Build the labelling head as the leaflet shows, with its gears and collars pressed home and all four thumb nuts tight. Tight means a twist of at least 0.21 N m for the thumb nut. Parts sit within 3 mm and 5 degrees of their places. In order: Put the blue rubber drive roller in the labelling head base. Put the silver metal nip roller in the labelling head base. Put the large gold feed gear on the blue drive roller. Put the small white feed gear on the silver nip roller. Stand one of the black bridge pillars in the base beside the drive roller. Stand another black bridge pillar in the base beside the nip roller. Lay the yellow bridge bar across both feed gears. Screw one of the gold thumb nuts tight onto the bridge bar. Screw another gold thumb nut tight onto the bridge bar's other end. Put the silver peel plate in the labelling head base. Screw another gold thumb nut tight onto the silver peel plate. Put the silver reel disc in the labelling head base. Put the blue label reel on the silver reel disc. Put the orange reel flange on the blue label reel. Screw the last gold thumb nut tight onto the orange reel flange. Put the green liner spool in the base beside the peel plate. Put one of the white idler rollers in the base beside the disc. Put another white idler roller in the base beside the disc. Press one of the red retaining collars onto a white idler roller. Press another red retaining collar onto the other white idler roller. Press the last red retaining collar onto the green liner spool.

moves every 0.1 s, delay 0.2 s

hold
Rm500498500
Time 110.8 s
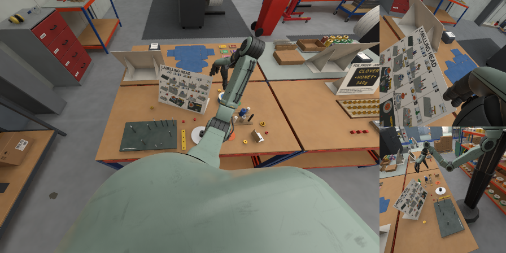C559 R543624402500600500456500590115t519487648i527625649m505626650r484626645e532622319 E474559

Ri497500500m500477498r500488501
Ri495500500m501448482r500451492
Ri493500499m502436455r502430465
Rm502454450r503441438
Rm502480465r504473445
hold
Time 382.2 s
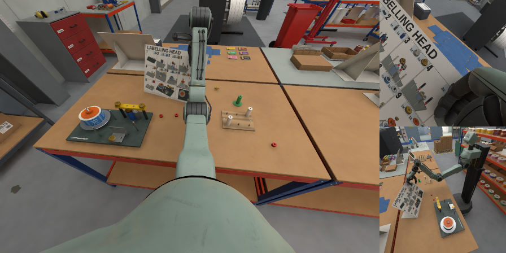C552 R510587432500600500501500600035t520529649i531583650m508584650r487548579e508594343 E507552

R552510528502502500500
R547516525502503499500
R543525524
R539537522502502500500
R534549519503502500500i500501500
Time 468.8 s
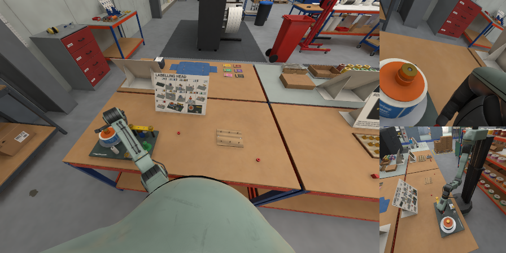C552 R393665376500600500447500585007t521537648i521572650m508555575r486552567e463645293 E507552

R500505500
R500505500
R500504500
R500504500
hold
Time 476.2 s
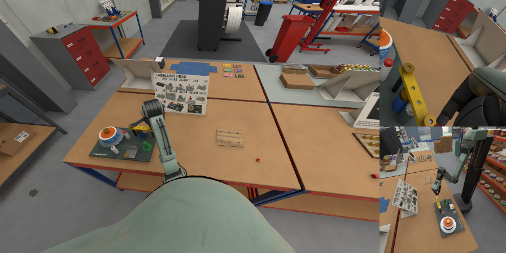C552 R440647369500600500447500585007t520538648i521573650m508554576r486551568e484653292 E507552

R441501476
R441502475
R442505475
R443509476
R449516479
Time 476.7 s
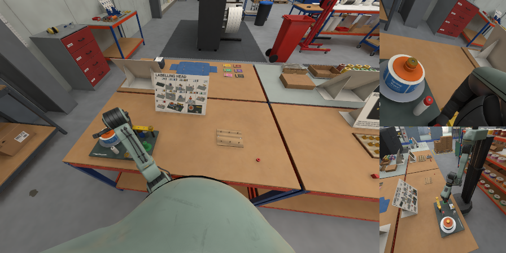C552 R407648356501600500447500585007t520538648i521573650m508554576r486551568e469651286 E507552

R458524483
R472524489
R488519495
R497513499
R500507500
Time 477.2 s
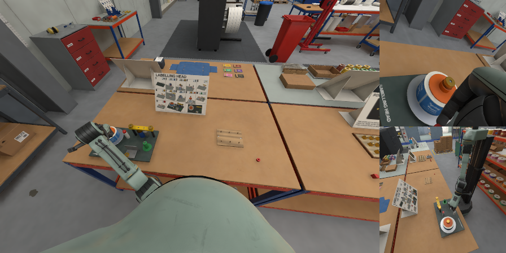C552 R384658346501600500447500585007t520538648i521573650m508554576r486551568e459649280 E507552

hold
hold
hold
R501503500
R501506499
R500507499
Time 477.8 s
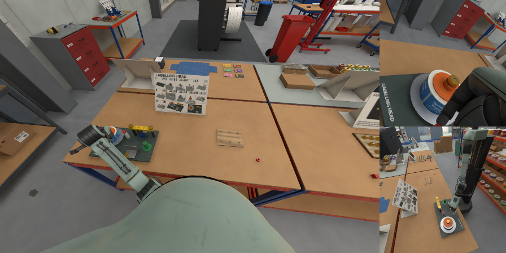C552 R383661346500600500447500585007t520538648i521573650m508554576r486551568e460650278 E507552

R500506500
R500505500
R500504500
hold
hold
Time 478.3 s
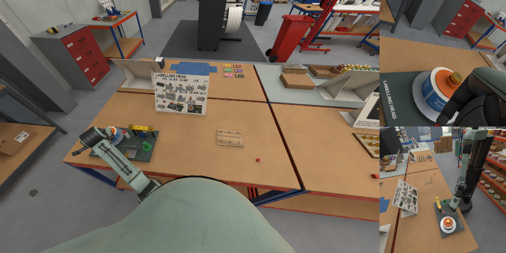C552 R384664346500600500447500585007t520538648i521573650m508554576r486551568e461651277 E507552

hold
R500502500
R500505500
R501505500t502513497r500501499
R501505500
R500504500
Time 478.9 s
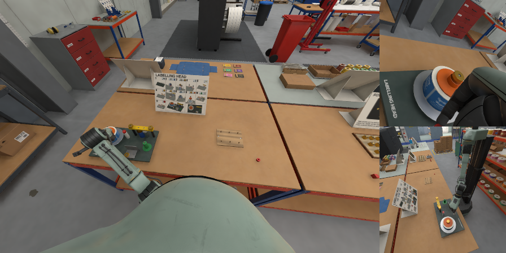C552 R383666346500600500447500585007t520538648i521573650m508554576r486551568e462652277 E507552

R500503500
R500503500
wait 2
R500502500t501506499i501494499
R500501500t500499500i500499500
Ri500501500
R500500500
R500497500t500499500i500501500
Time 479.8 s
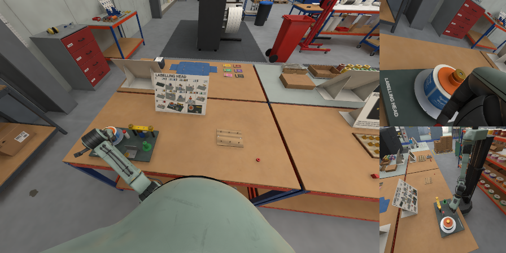C552 R383667346500600500447500585008t520537649i521574650m508554576r486552567e462652277 E507552

R500493500i500501500
R500491500t500495500i499505500m500500501r500500501
R500492500i499505500m500501504r500498506
R500495500m500499508r500497508
Rt500499500i499502500m500499505r500497508
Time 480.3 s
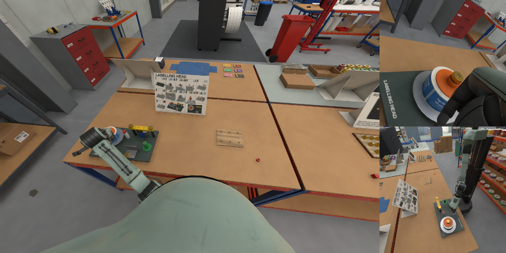C552 R383664346500600500447500585014t519533649i521578650m508554577r486551568e462651277 E507552

Ri500501500m500499507r500499506
Rm500499506r500500504
R501499500t500499500i500501500m500499505r500500503
R503493500499501500500t500496500i499504500m500500503
R508486501499502501500
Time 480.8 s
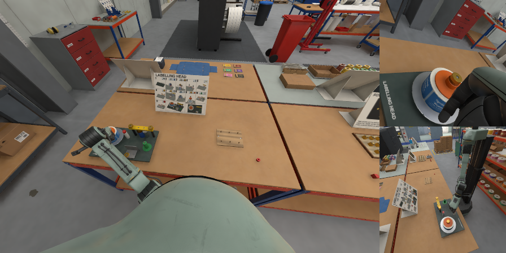C552 R384663346500600500447500585017t519531649i520581650m508552587r486548578e461651278 E507552

R523481503498504502500
R540481506497506502500
R554486508495507503500t500499500
R563493510494509504500
R566497514494510505500
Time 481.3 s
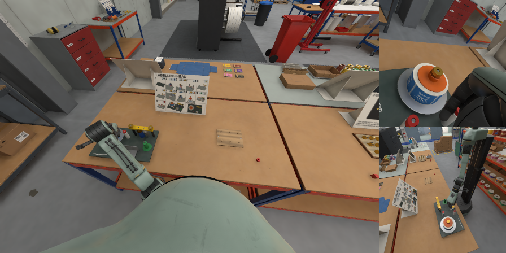C552 R396655348496600497454501589023t519527649i520585650m508553589r486548579e464652279 E507552

R566499517494511505500
R565499522494512506500
R564500525494512506500
R563499528494512506500
R562499529494513507500
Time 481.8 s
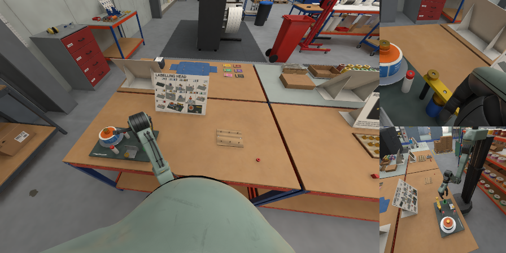C552 R432653357483598488472507596023t519527649i520585650m508553589r486548579e481657281 E507552

R561499531494514508500
R560499533495514508500
R559499533496514508500
R558500533496514508500
R558499533497514508500
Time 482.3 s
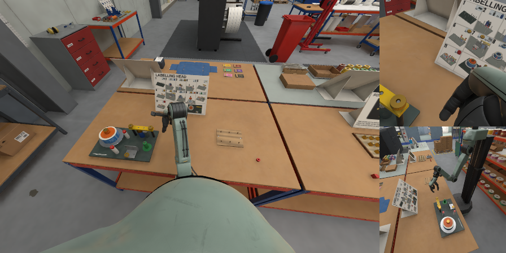C552 R465653373464592484495515599023t519527649i520585650m508553589r486548579e497656289 E507552

R558499533497514509500
R558499534498514509500
R557500535499514509500
R555500536499513509500
R553500538499513508500
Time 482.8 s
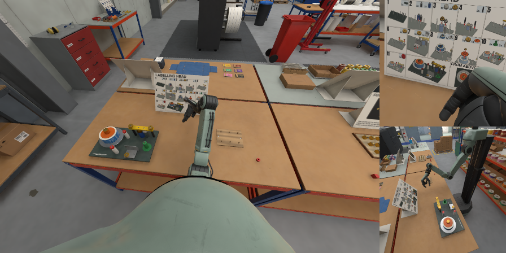C552 R497652392444583491518523596023t519527649i520585650m508553589r486548579e512650298 E507552

R551499541500513508500
R548500543500513508500
R541501543501512507500
R535502542501511506500
R529506538501509505500
